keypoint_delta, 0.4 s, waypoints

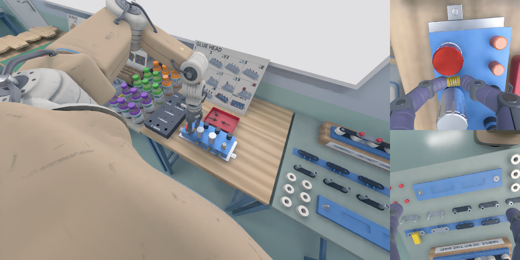R 613 305 -60, 0 100 0, -72 0 70, 126, tips 0 -74 146, 0 74 147. L -4 539 381, 0 100 0, 54 0 84, 13, tips 0 14 146, 0 -15 146. Base. Head 44 55. Camera 580, 0 82 57, 100 0 0

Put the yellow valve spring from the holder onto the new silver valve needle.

R500500500500500500500500500 L500468503493499489506499511t500495498i500508497
